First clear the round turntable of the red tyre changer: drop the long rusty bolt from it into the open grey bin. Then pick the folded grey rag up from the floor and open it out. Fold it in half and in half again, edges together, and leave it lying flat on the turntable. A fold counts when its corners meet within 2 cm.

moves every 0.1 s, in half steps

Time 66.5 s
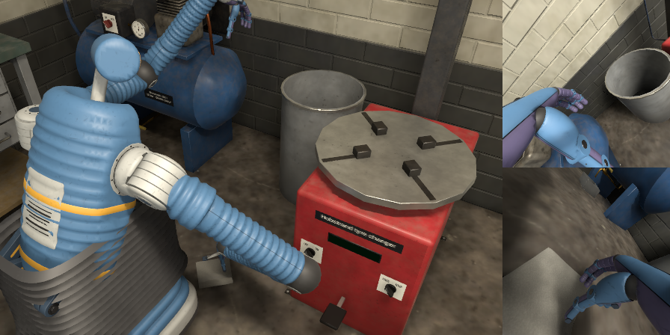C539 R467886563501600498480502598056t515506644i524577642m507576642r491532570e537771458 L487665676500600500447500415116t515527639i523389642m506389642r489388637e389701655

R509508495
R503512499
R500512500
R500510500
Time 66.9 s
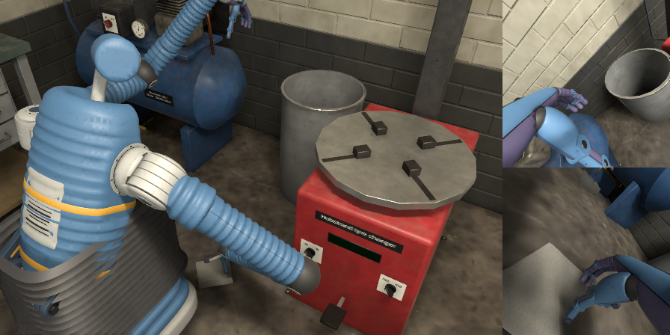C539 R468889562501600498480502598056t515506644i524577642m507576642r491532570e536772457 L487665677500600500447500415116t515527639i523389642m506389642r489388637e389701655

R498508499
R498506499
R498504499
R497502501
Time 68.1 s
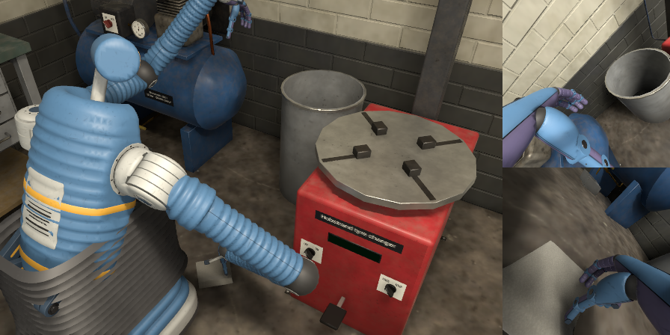C539 R468891563501600498480502598057t514505643i524576642m506577642r491532570e535773457 L487665677500600500447500415116t515527639i523389642m506389642r489388637e389701655

R499506497t501501500
hold
Ri501502501m501501501
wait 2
R500504496t500504500i500497500m500497500
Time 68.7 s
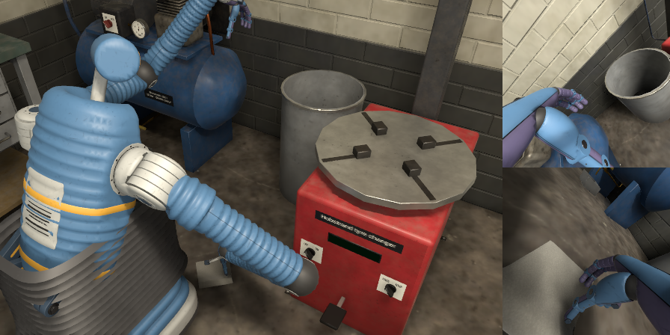C539 R468891563500600499480501598056t515505643i524576642m506577642r491532570e535773457 L487665677500600500447500415116t515527639i523389642m506389642r489388637e389701655

R501502492496500499500t500505501i500495500m500495500
R500502489t500505501
R500502489494500498500t500505501i500495500m500495500
R501502487i500495500m500495500
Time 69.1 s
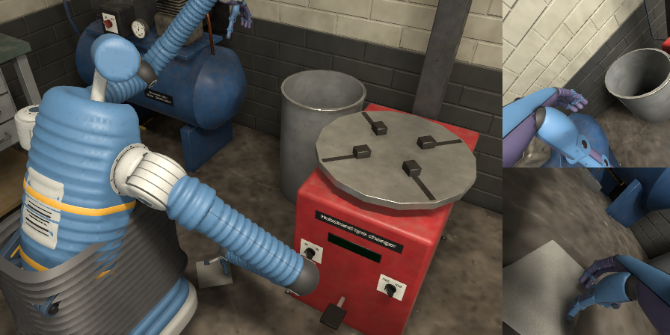C539 R468890561501600497480504598047t515511644i524573642m506572642r491532570e535773457 L487665677500600500447500415116t515527639i523389642m506389642r489388637e389701655

R502502486t500504500i500495500m500495500
R502502486496500500500t500503500i500495500m500495500
R501502487494500500500t500503500i500495500m500495500
R502502486493500497500t500504500i500495500m500495500
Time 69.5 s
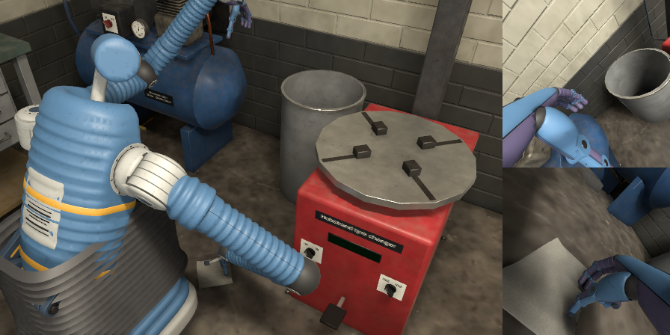C539 R468890559501600494480506598037t514516645i524569642m506566642r491532570e536772457 L487665677500600500447500415116t515527639i523389642m506389642r489388637e389701655

R502502486493500497500i499494500m500495500
R503502486t500504500i499494500m500495500
R503502486t500504500i499499500m500495500e504494501
R503502488t500504500i500501500m500495500e504496501
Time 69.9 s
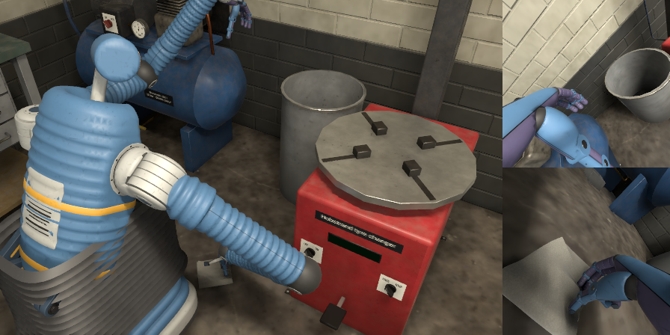C539 R468890557502600492481508598028t514521645i524567642m506560642r491532570e537771457 L487665676500600500447500415116t515527639i523389642m506389642r489388637e389701655

R501504492t500504500m500495500e501498503
R500504494t500504500m500494500
Rt500504500m500494500
Rt500504500m500494499
Rt500504500m500499499
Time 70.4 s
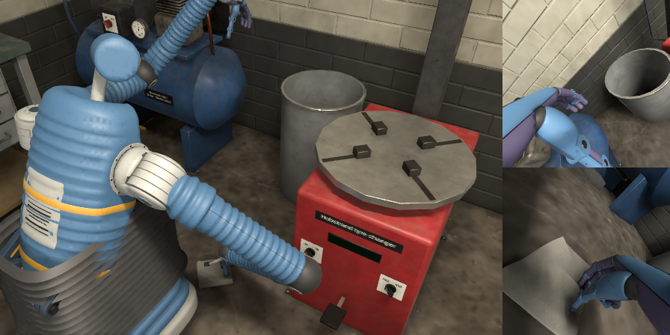C539 R468890557502600492481508598022t514524644i523566642m507556643r491532570e537770457 L487665677500600500447500415116t515527639i523389642m506389642r489388637e389701655

Rt500504500
Rt500504500
Rt500504499
R501502496t500504500
Rt501505500
R501500496t500505499
hold
R501500496t500505499
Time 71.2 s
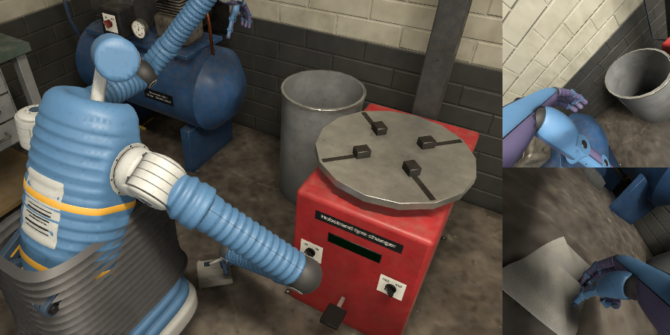C539 R469890556502600492481508598015t515533644i524567642m507557643r491532570e537770457 L487665677500600500447500415116t515527639i523389642m506389642r489388637e389701655

Rt500505499
Rt500505499
Rt500505499
Rt500505499
Rt501515498i499493498m499491496r500500498
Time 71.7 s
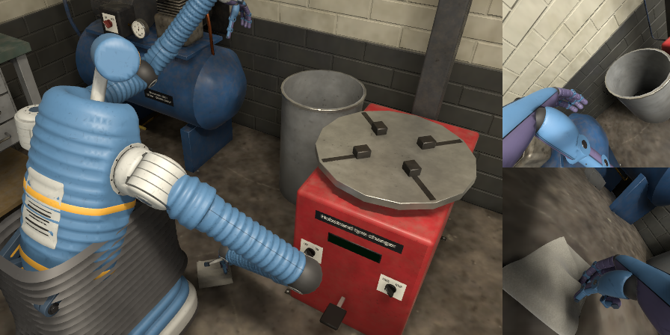C539 R469890556502600492481508598008t515540643i524567642m507558643r491532570e537770457 L487665677500600500447500415116t515527639i523389642m506389642r489388637e389701655

Rt502530493i498485495m499484492r500500496
Rt504543487i497479493m499478489
Rm499478489r500500496
Rt504541487r500501496
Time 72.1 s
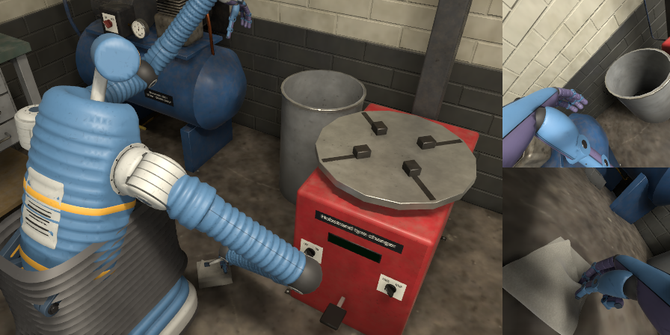C539 R469890556502600492481509598000t516545643i523561641m508556642r491532566e537770457 L487665677500600500447500415116t515527639i523389642m506389642r489388637e389701655

hold
Rr500501497
Rr500501497
R500494500r500501497
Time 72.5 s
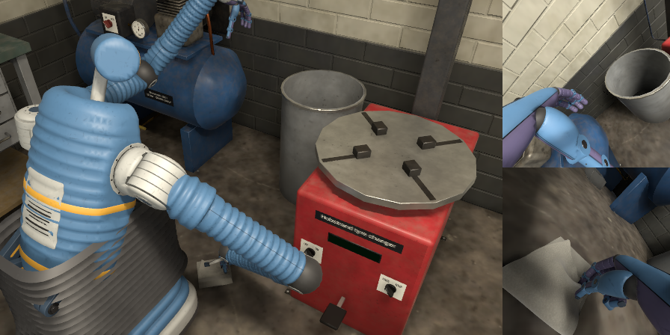C539 R469890556502600492481509598000t516545643i523561641m508557642r491533561e537770457 L487665677500600500447500415116t515527639i523389642m506389642r489388637e389701655

R498490499r500501497
R499486497r500501497
R501482498r500502498
R502476501
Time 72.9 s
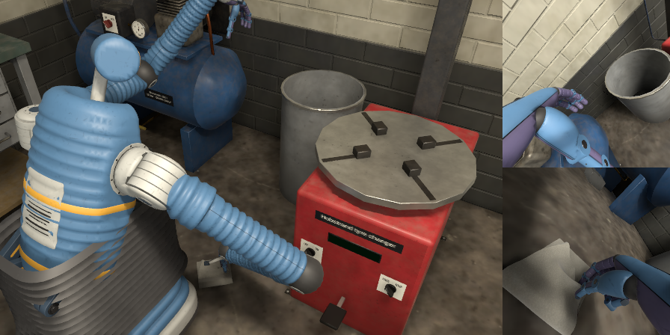C539 R469888556502600492480509598000t516545643i523561641m508557642r491535558e538769456 L487665677500600500447500415116t515527639i523389642m506389642r489388637e389701655

R500472500
R498466499
R499462497
R501460498
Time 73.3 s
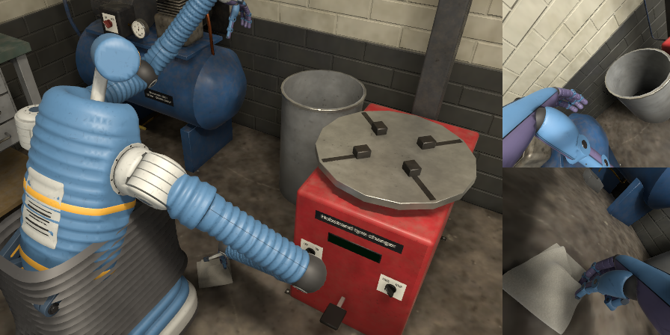C539 R469881555502600492480509598000t516545643i523561641m508557642r491536558e540766455 L487665677500600500447500415116t515527639i523389642m506389642r489388637e389701655

R498462499
R497466501e512484503
R500470500
R502476501
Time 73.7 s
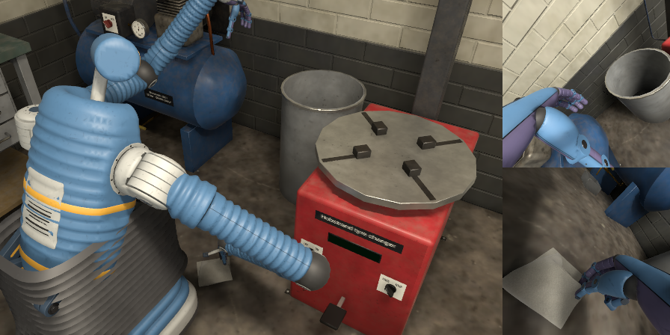C539 R469875556502600492481509598000t516545643i523561641m508557642r491536558e542763454 L487665677500600500447500415116t515527639i523389642m506389642r489388637e389701655

R501486498
R500492500
hold
hold
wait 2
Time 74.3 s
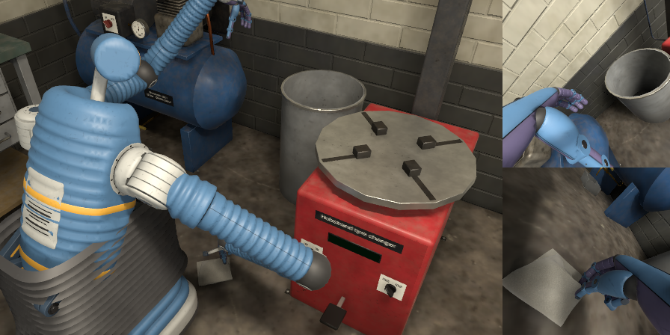C539 R469874556502600492480509598000t516545643i523561641m508557642r491536558e543762454 L487665677500600500447500415116t515527639i523389642m506389642r489388637e389701655

E507508
E524531
E549564
E573595
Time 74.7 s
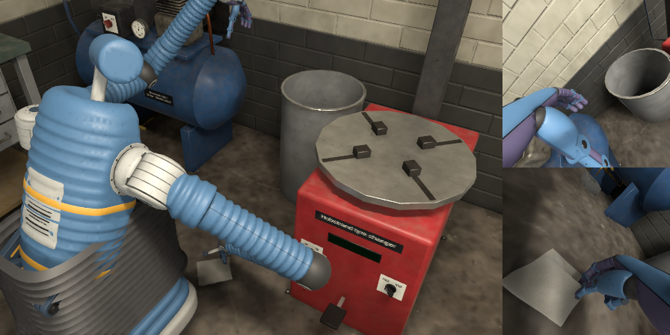C539 R469874556502600492480509598000t516545643i523561641m508557642r491536558e543762454 L487665677500600500447500415116t515527639i523389642m506389642r489388637e389701655

E588615
E590618
E578602
E554571
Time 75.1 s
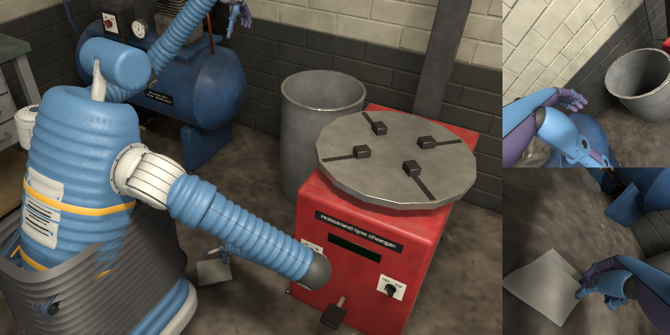C539 R469874556502600492480509598000t516545643i523561641m508557642r491536558e543762454 L487665677500600500447500415116t515527639i523389642m506389642r489388637e389701655

hold
hold
hold
hold
hold
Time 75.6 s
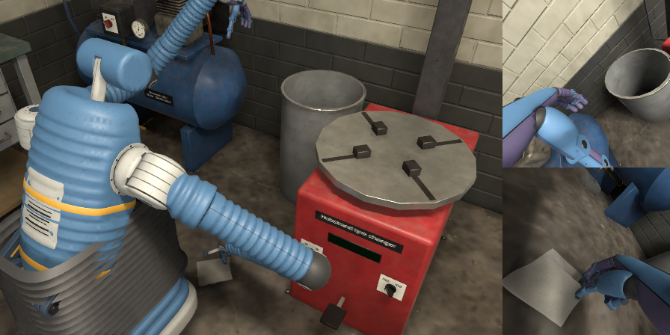C539 R469874556502600492480509598000t516545643i523561641m508557642r491536558e543762454 L487665677500600500447500415116t515527639i523389642m506389642r489388637e389701655

hold
R500494500
R500486500
R501476502
R501464502503500500500
